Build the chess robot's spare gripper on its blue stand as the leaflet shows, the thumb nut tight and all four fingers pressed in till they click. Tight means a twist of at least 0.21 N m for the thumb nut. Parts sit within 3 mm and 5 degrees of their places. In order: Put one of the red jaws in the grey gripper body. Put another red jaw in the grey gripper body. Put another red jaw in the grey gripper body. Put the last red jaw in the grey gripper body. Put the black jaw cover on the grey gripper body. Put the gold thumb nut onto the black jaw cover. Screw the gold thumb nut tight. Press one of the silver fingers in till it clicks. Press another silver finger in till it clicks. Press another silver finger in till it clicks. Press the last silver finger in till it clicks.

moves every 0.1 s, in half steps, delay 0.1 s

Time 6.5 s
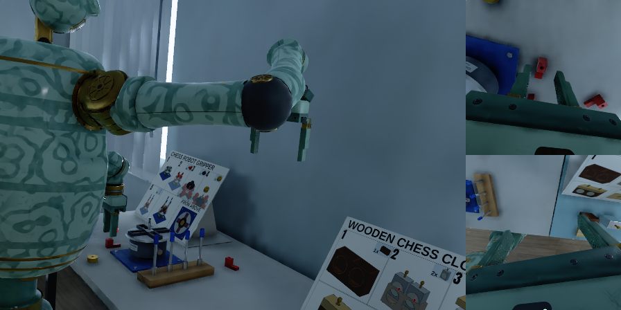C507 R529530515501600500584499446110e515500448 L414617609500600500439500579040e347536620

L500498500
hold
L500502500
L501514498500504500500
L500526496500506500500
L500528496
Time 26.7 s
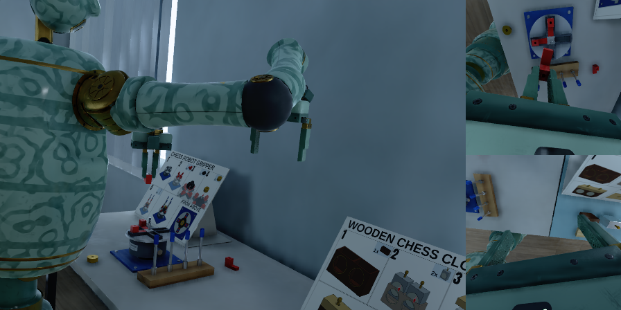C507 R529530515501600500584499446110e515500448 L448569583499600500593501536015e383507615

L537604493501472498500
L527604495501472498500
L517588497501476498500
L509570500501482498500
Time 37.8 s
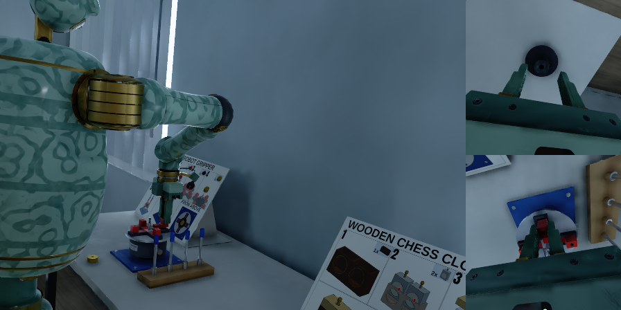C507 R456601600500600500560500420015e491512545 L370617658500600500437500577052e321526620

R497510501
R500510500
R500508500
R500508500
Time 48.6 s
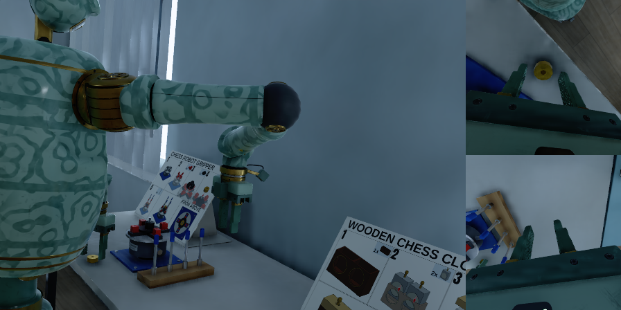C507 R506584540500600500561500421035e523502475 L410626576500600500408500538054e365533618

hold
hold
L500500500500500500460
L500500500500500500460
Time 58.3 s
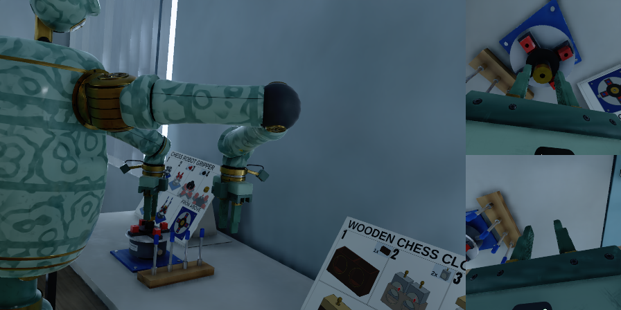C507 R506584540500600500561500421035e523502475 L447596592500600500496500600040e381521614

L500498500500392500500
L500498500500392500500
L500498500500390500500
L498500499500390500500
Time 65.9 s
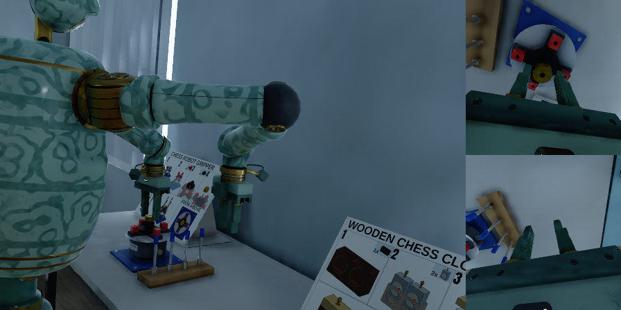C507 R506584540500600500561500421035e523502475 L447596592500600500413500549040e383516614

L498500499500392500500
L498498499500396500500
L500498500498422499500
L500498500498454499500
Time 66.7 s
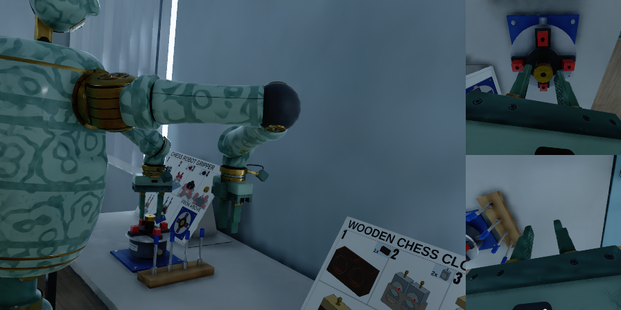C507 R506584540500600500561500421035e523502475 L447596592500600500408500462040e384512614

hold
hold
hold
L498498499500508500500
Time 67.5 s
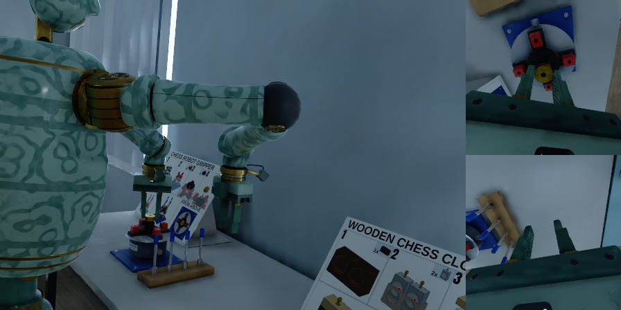C507 R506584540500600500561500421035e523502475 L447596592500600500400500503029e383515614

L498500499500610500500
L498500499500612500500
L496500500500612500500
L496500500500612500500
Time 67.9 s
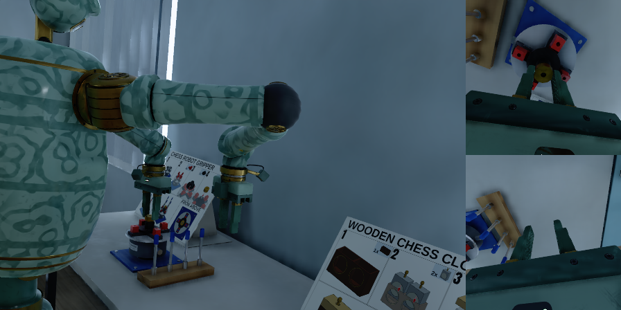C507 R506584540500600500561500421035e523502475 L447596592500600500434500576029e382520614

L496500500500612500500
L496500500500610500500
L496500500500612500500
L496500500500610500500
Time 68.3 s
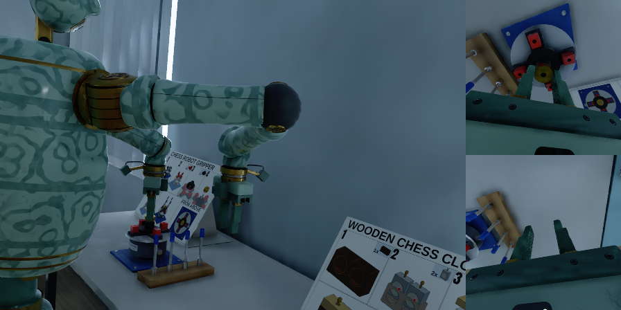C507 R506584540500600500561500421035e523502475 L447596592500600500511500599029e380524614

L496500500500610500500
L495500502500612500500
L495500502500612500500
L496500503500612500500
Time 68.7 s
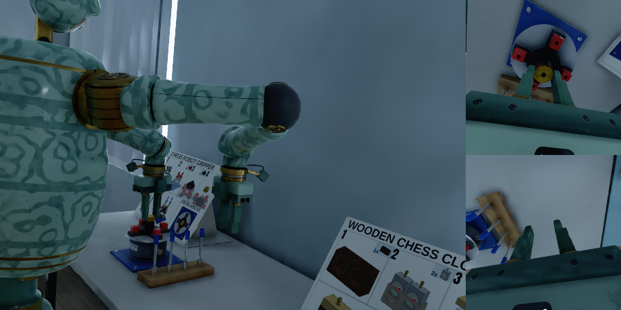C507 R506584540500600500561500421035e523502475 L447596592500600500580500560029e379528614

L496500503500612500500
L496500503500612500500
L496500503500612500500
L496500503500610500500
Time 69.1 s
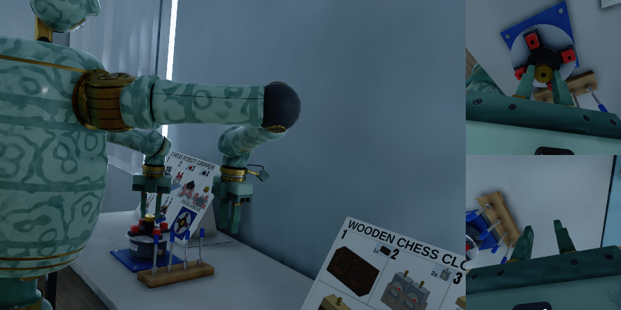C507 R506584540500600500561500421035e523502475 L447596592500600500598500482029e378532613

L496500503500610500500
L496500503500612500500
L496500503500612500500
L496500503500612500500
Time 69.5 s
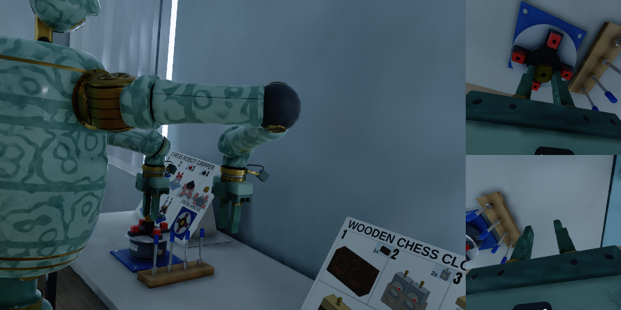C507 R506584540500600500561500421035e523502475 L447596592500600500554500416029e378535612

L497500501500612500500
L497500501500610500500
L497500501500610500500
L497500501500604500500
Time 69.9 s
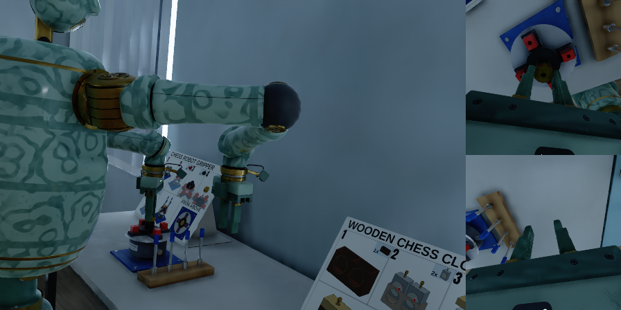C507 R506584540500600500561500421035e523502475 L447596592500600500475500403029e377538611

L497500501500566500500
L497500501500524500500
hold
hold
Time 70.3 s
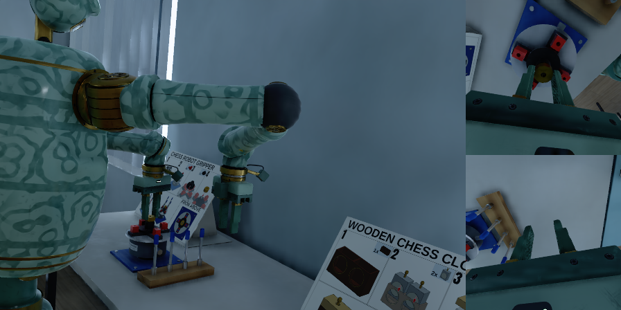C507 R506584540500600500561500421035e523502475 L447596592500600500439500421029e377539610

L497500501500454500511
L497500501500410500500
L497498501500392500500
L500498500500390500500
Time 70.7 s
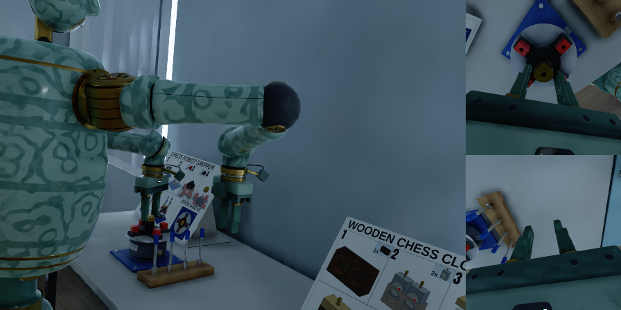C507 R505584540500600500561500421035e523502475 L447597592500600500477500403040e377537611

L501500498500390500500
L501498498500392500500
L498498499500392500500
L498498499500390500500
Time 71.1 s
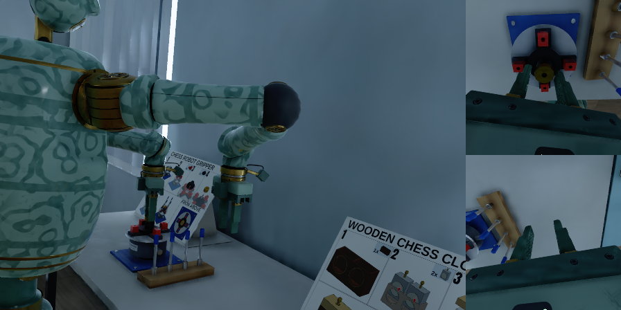C507 R506584540500600500561500421035e523502475 L447596592500600500554500416040e378534612

L500500500500390500500
L500500500500392500500
L500498500500392500500
L500498500500392500500
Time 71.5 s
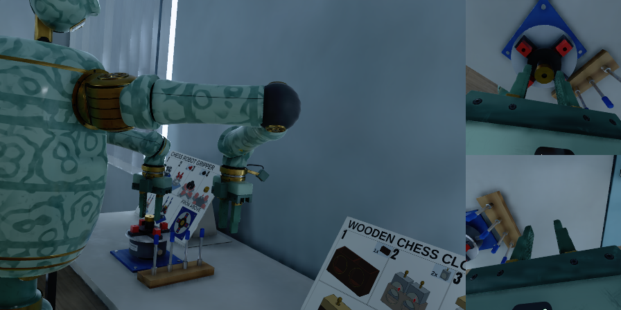C507 R506584540500600500561500421035e523502475 L447597592500600500598500481040e378530613

L498500499500392500500
L498498499500390500500
L499498497500392500500
L501498498500392500500
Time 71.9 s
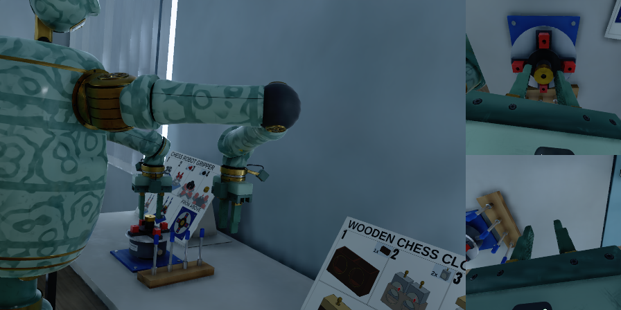C507 R506584540500600500561500421035e523502475 L447597592500600500582500558040e379527614

L500498500500392500500
L498500499500392500500
L500498500498390499500
L500498500498392499500
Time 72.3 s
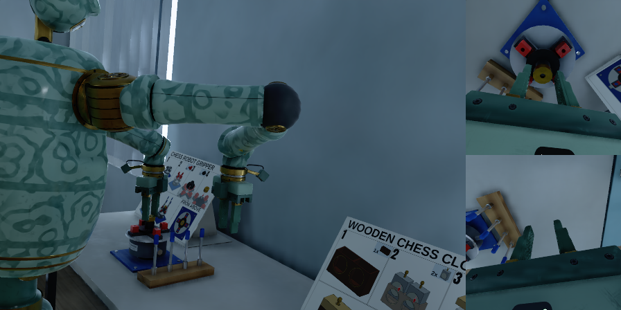C507 R506584540500600500561500421035e523502475 L447597592500600501516499599040e380523614

L500498500500392500500
L499500497499392502500
L498498499500390500500
L498498499500392500500
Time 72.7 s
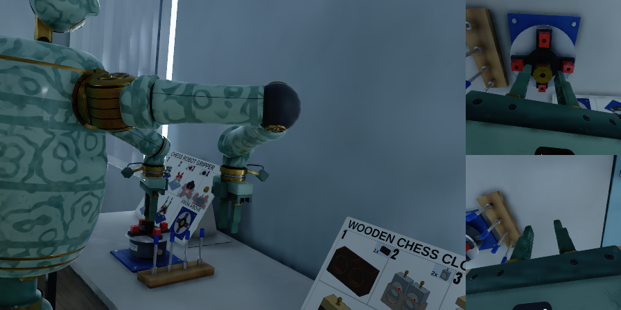C507 R506584540500600500561500421035e523502475 L447596592500600500439500579040e382519614

L500500500498392499500
L500500500498392499500
L500498500500390500500
L499498497500396500500
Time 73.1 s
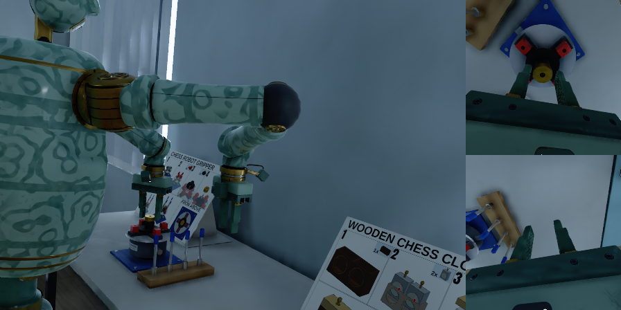C507 R506584540500600500561500421035e523502475 L447597592500600500401500511040e383515614

L501498498500422500500
L498500499500454500500
L499500502500478500500
hold
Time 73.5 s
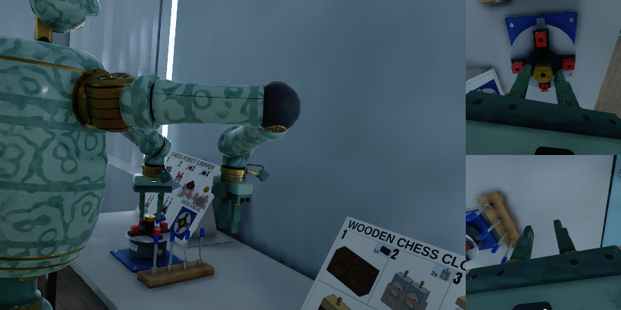C507 R506584540500600500561500421035e523502475 L447597592500600500407500462040e384512614

L500498500
L499498497500502500460
hold
hold
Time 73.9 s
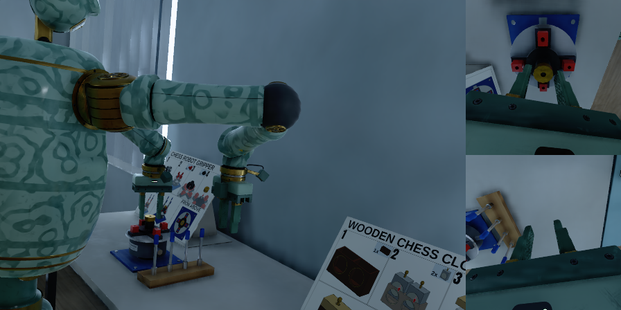C507 R506584540500600500561500421035e523502475 L447596592500600500408500461031e384512614

hold
L498500499500508500500
L498500499500546500500
L498500499500586500500
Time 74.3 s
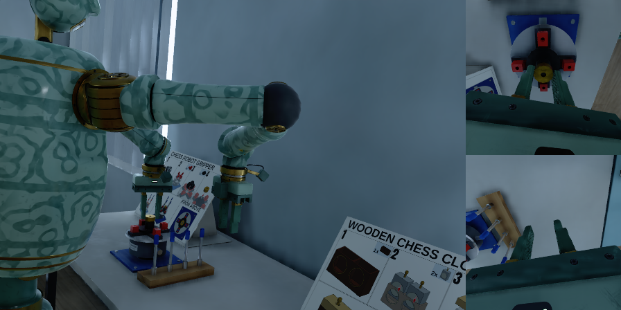C507 R506584540500600500561500421035e523502475 L447597592500600500406500467030e384513614

L498500499500608500500
L498500499500610500500
L498500499500610500500
L496500498500612500500
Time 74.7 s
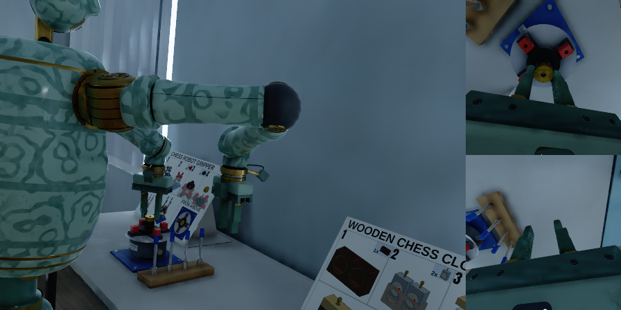C507 R506584540500600500561500421035e523502475 L447597592500600500410500543030e382518614

L496500498500612500500
L496500500500612500500
L496500500500612500500
L496500500500612500500
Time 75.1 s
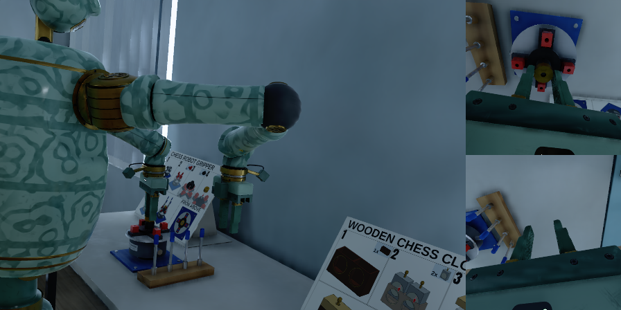C507 R506584540500600500561500421035e523502475 L447597592500600500470500595030e381522614

L497500501500610500500
L499500502500610500500
L497500501500612500500
L497500501500610500500
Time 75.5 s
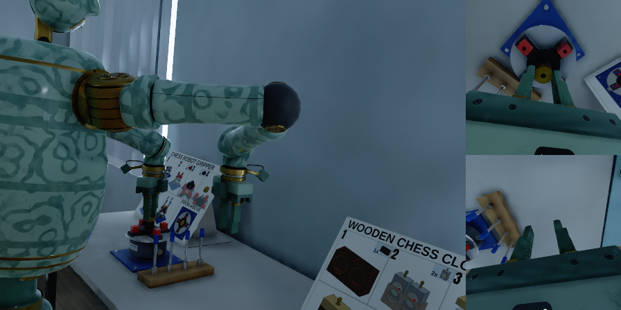C507 R506584540500600500561500421035e523502475 L447597592500600500550500587029e379526614

L498500499500610500500
L498500499500612500500
L498500499500612500500
L498500499500612500500
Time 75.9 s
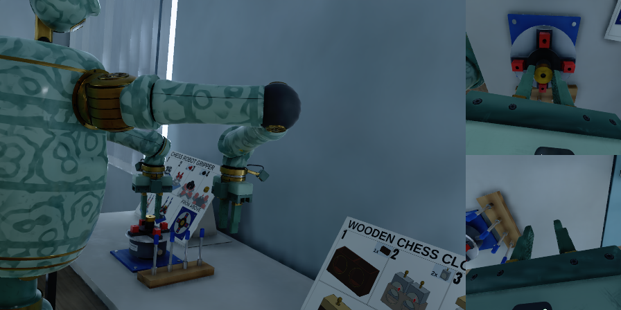C507 R506584540500600500561500421035e523502475 L447597592500600500597500523029e379530613

L496500498500610500500
L496500500500610500500
L496500500500612500500
L496500500500612500500
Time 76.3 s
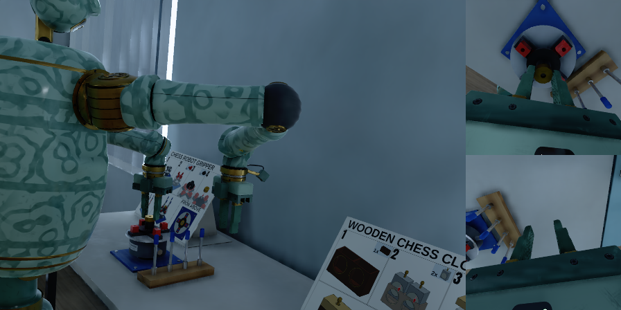C507 R506584540500600500561500421035e523502475 L447597592500600500583500444029e378533612

L496500500500610500500
L496500500500612500500
L496500500500612500500
L496500500500610500500
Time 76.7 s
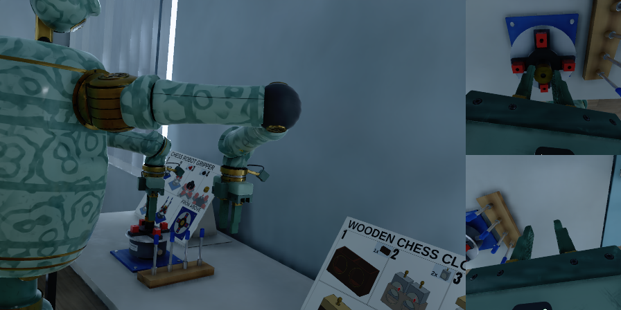C507 R506584540500600500561500421035e523502475 L447597592500600500515500401029e378536611

L495500502500610500500
L495500502500604500500
L495500502500566500500
L495500502500526500500
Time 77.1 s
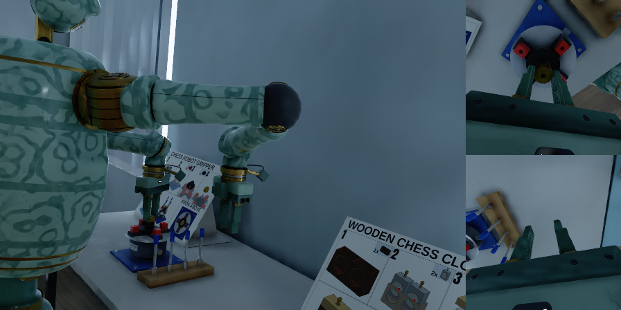C507 R506584540500600500561500421035e523502475 L447597592500600500443500418029e377539610

hold
hold
L498498499500500500500
hold
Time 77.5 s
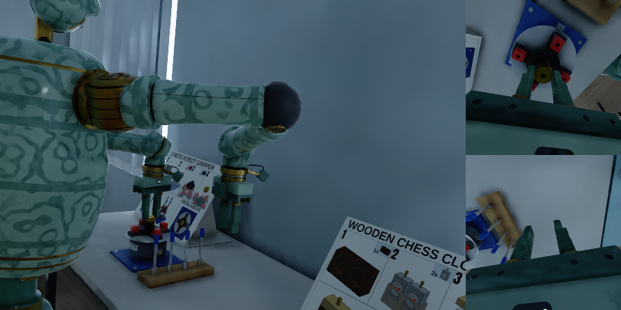C507 R506584540500600500561500421035e523502475 L447597592500600500438500421029e377539610

hold
hold
L498498499500500500500
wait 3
L498498499500492500511
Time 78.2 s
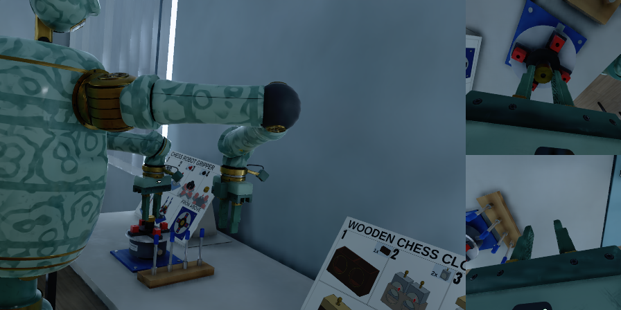C507 R506584540500600500561500421035e523502475 L447597592500600500438500421029e377539610

L497500501500454500500
L495500502500416500500
L496500503500400500500
L499498502500398500500
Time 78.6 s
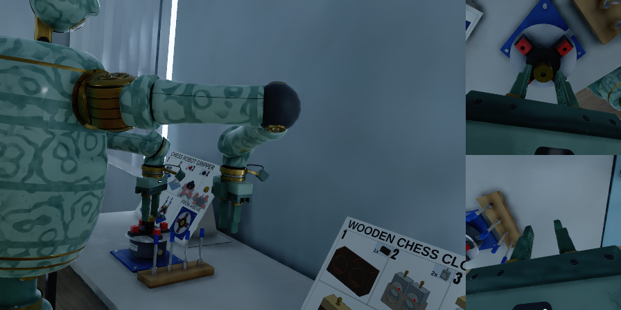C507 R506584540500600500561500421035e523502475 L447597592500600500484500401040e377537611

L500498500500396500500
L499498497500396500500
L498500499500396500500
L500500500500398500500
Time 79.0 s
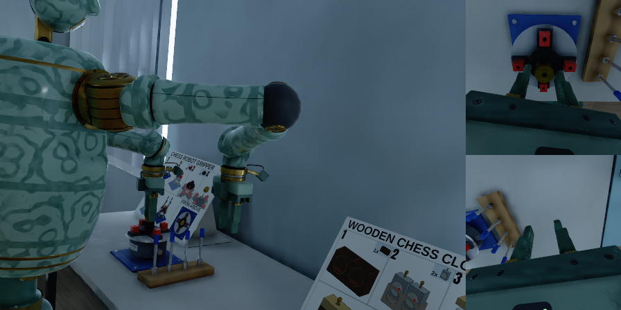C507 R506584540500600500561500421035e523502475 L447597592500600500557500418040e377534612

L500500500500396500500
L501498498500396500500
L498498499499398502500
L500498500500398500500
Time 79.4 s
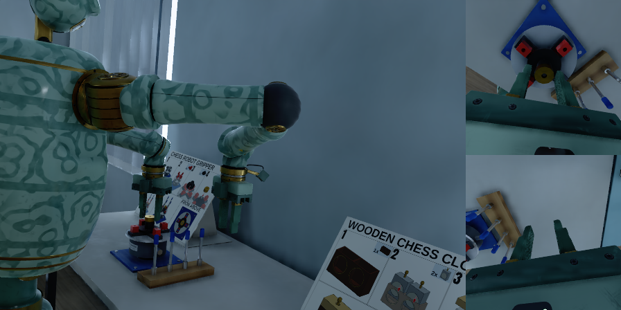C507 R506584540500600500561500421035e523502475 L447597592500600500598500480040e378531613

L500498500500396500500
L499498497500396500500
L498498499500396500500
L500500500500396500500
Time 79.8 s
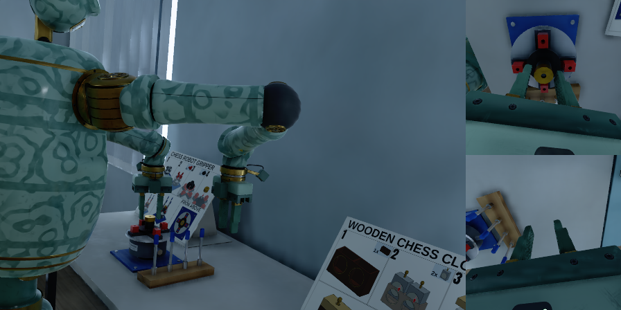C507 R506584540500600500561500421035e523502475 L447597592500600500584500554040e379528614

L500500500500398500500
L500498500498398499500
L499498497498396499500
L498498499500396500500
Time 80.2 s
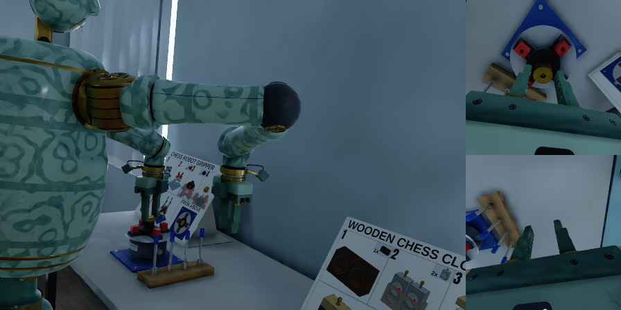C507 R506584540500600500561500421035e523502475 L447597592500600500523500597040e380525614

L498500499499398502500
L500498500500396500500
L500498500500396500500
L500498500500402500500
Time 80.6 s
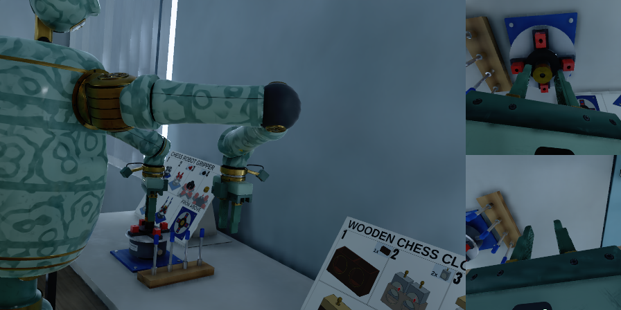C507 R506584540500600500561500421035e523502475 L447597592500600500449500586040e381521614

L500500500500426500500
L498500499500456500500
L498498499500480500500
hold
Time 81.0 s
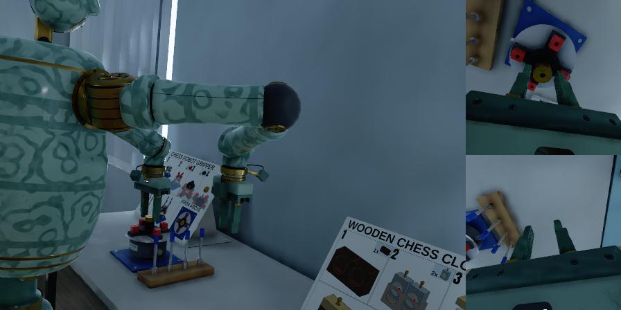C507 R506584540500600500561500421035e523502475 L447597592500600500421500561040e382519614

hold
L501500498498500499460
hold
L497500501
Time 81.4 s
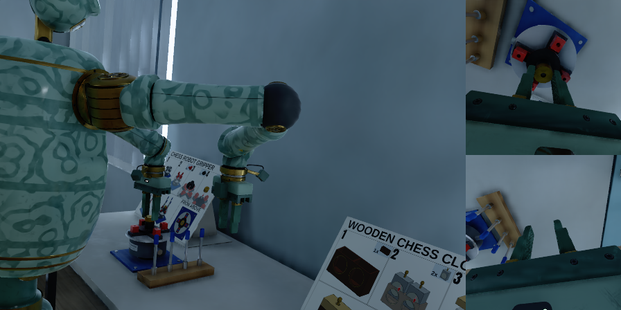C507 R506584540500600500561500421035e523502475 L447597592500600500420500560029e382519614

hold
L497500501500508500500
L497500501500544500500
L497500501500584500500
L497500501500602500500
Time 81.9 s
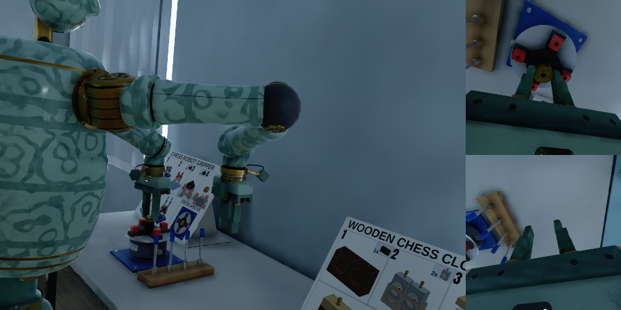C507 R506584540500600500561500421035e523502475 L447597592500600500435500576029e381520614

L497500501500606500500
L497500501500606500500
L497500501501608498500
L497500501501606498500
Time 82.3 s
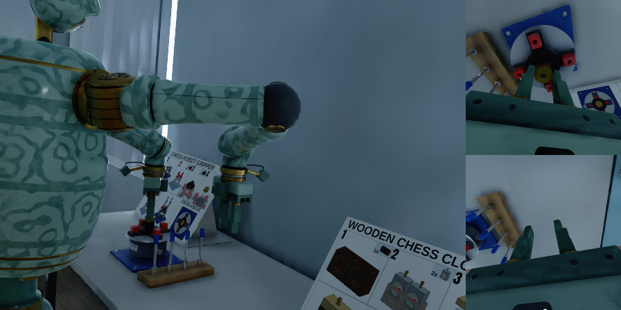C507 R506584540500600500561500421035e523502475 L447597592500600500507500600029e380524614

L497500501500606500500
L497500501500606500500
L497500501500606500500
L497500501500608500500
